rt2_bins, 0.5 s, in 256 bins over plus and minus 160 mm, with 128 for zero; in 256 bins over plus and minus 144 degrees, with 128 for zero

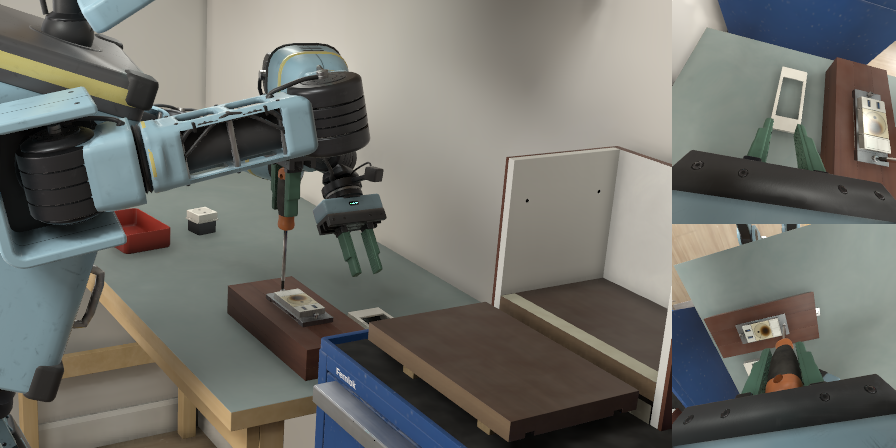R 408 59 208, 1 0 -100, -18 98 0, 33. L 559 79 86, 12 -63 -77, -98 -18 0, 30. Base. Camera -88 -1563 728, 32 90 -31, 95 -32 5

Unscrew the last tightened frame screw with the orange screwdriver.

0 129 130 128 128 128 71 255 128 128 128 128 128 128 186 128 128 128
